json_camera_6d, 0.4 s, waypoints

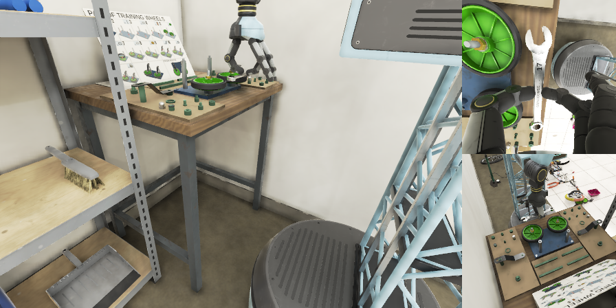R 51 -288 794, 0 88 47, 86 24 -45, 9, tips 0 -19 158, 30 96 175, 0 14 161, -30 109 170. Base. Camera 1012, 3 -87 -49
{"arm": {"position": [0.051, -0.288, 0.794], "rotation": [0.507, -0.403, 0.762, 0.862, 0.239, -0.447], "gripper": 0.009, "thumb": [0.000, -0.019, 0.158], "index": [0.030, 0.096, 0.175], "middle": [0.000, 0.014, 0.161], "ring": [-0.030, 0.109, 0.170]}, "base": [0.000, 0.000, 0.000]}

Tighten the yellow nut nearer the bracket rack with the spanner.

{"arm": {"position": [0.058, -0.337, 0.790], "rotation": [0.317, -0.444, 0.838, 0.947, 0.094, -0.308], "gripper": 0.000, "thumb": [0.000, -0.011, 0.153], "index": [0.030, 0.095, 0.176], "middle": [0.000, 0.000, 0.153], "ring": [-0.030, 0.109, 0.170]}, "base": [0.000, 0.000, 0.000]}
